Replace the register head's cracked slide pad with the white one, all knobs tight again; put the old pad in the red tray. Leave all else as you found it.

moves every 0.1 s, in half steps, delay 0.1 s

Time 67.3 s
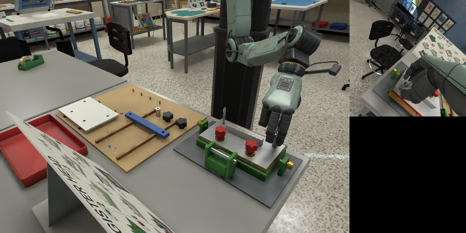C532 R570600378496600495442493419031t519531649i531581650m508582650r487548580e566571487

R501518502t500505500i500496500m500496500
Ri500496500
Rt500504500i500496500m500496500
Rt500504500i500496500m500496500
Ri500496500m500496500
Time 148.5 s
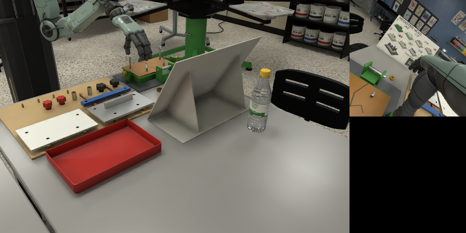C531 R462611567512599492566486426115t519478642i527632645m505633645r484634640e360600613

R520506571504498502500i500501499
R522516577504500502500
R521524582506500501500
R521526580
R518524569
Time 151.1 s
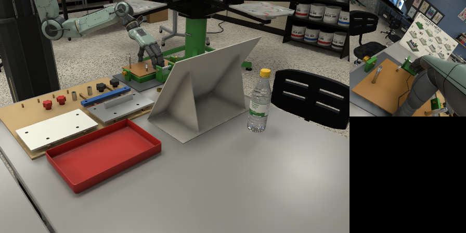C531 R472633595510599497567490426115t520478643i527633644m505634646r484634640e359600617

R499504498497500500500
R500506500
R500508500r499501500
hold
hold
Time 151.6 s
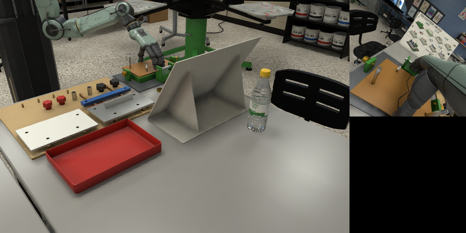C531 R472634595510599496567490426115t519479643i527633644m505634646r484634641e359600617

R502510499
R502514499r500501500
R499520498499500498500r500502500
R500524497t501500501
Rt501500501
Rt501501501i500499501m500497501r500499501
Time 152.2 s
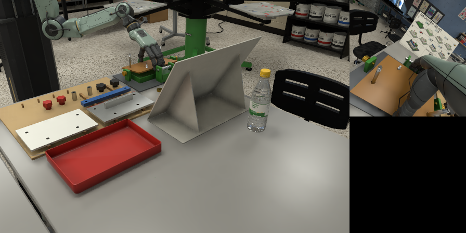C531 R472635595511599496566490426115t519478642i527633644m505634646r484634642e359600617

R497518502t501505503i500495503m500494503r500495503
R494514505495500496500t501507504m500494503r500495503
R491512507i500494503m500493503r500495502
R489512509t501508503i500496502m500495502
Rt500507502m500498500
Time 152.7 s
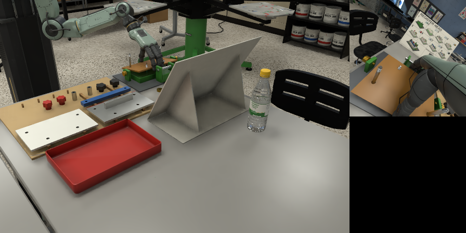C531 R472634596510599497566491426115t519481645i527629647m505628649r484628645e359600617

Rt500515503i500491502m500496500r500497501
Rt501524505i500485504m500493501r500495501
Rt501525505m500493501
Ri499485504m500492501
Rr500496501
R495514504
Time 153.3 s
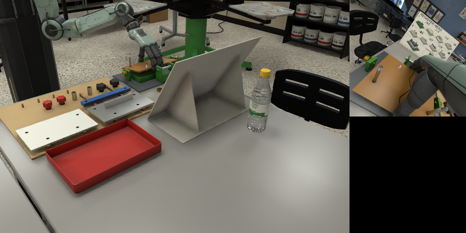C531 R471634596510599497567491426115t519485646i527629647m505628649r484629644e359600617

R494510505497500500500
R493506508501500502500i500486504
R490506510500502503500t500512502i500491503m500496500r500499500
R487510513498500501500t500495498i500499500m500502498r500503498
R487512515t500484495i500504498m500505497r500505497
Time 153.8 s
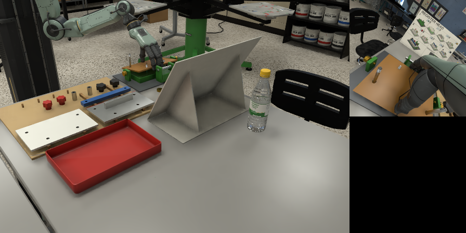C531 R471633596507600500566495425115t519495649i527630647m505629648r484630644e360600617

R485512514t500482494i500503498m500504497r500504497
R490508510t500486494i500499499m500501498
R493506508t500496498i500495501
R495508506495502496500t500501500i500494502m500497501
R495510506491502492500i500493503m500496502r500496501
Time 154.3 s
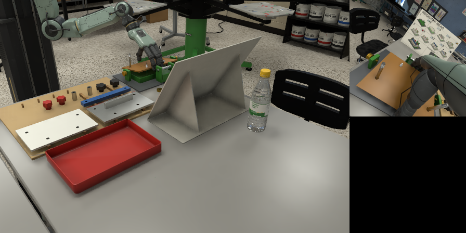C531 R470635597509600497566492426115t519477642i527638642m505637643r484638639e357601618

R493512508490500490500i500492503m500496502
R492512506491500492500i500496501m500498500r500497501
R492508506494500495500t500504502i500497501r500498501
Rt500507504i500498501
R495502506t500504503r500498501
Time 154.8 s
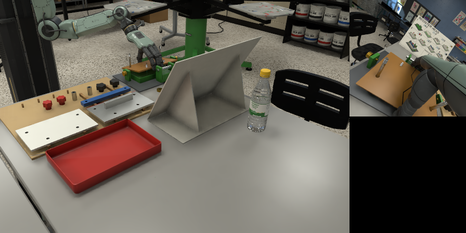C531 R470637597515598491566483427115t519481644i528640641m505638643r484638639e353601618

Rt500504500i499492503m500495501r500496501
Rt501513502i499487505m500491502r500494502
Rt501518503i499484506m500490503
Rt500516503i500485505
Rm500491502
hold
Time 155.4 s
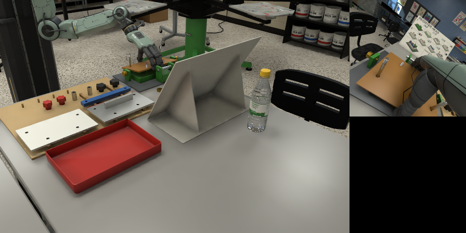C531 R470637597515598491566483427115t520484644i527638641m505637644r484638639e353601618

Rr500494502
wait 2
R497502502
R500502500
R500502500
hold
Rt499518504i500489504r500497501
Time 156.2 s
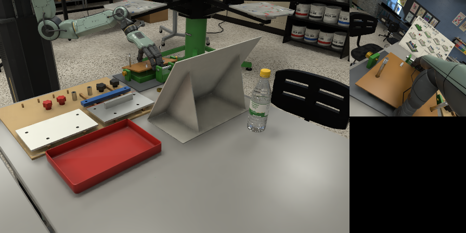C531 R470637597515598490566482427115t519482643i527637642m505635644r484636639e353601618

hold
R498500501t500521505i500487505
R500492500508500507500t500522505i500486505m500492502r500496501
R502484499515500513500t500523505m500491502
R505480496518500516500
R504476495517500515500
R502468496512500509500
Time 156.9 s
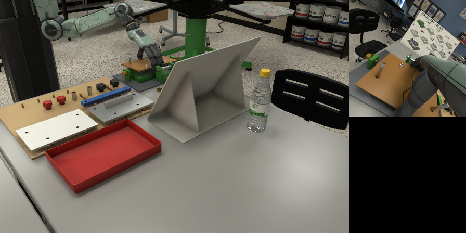C531 R470635597508600499567494426115t519482644i528636642m505635644r484636639e359600617

R502458499
R500452500
R500448500
R500446500
R500448500
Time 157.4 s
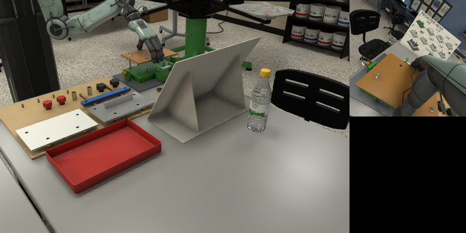C531 R470622597504600504567500426115t519482644i528636642m505635644r484636639e366599617

R500456500
R500462500
R500476500
R500492500t499525505i499487504m500493501r500497501
hold
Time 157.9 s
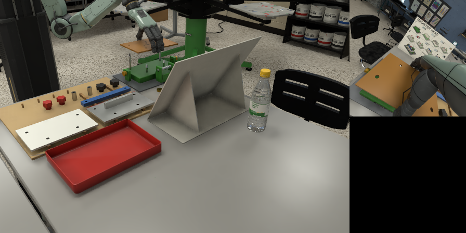C531 R470613597504600504567500426115t519482644i528636642m505635644r484636639e370598617

hold
B501500500
B509500500
B522500500
B533500500
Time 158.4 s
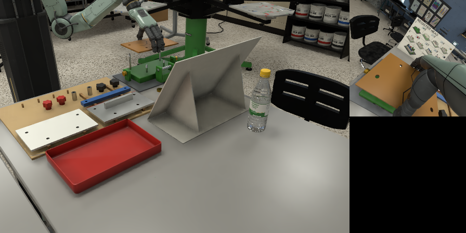C531 R472612596504600504567500426115t519482644i527636642m505635644r484636639e371598616

B535500500
B527500500
B513500500
Ri500488504
hold
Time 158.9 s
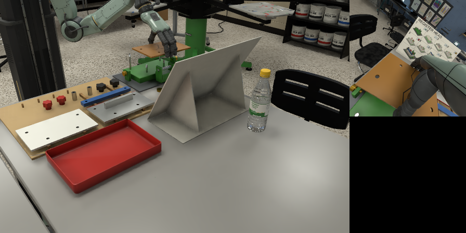C531 R484614587503600504567501426115t519482644i527636642m505635644r484636639e383598607

hold
hold
hold
hold
hold
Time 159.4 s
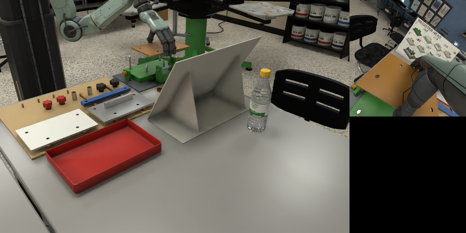C531 R484613588504600504567501426115t519482644i527636642m505635644r484636639e383598608

R491494482
R490494455
R486492427
R481488411
R477486402
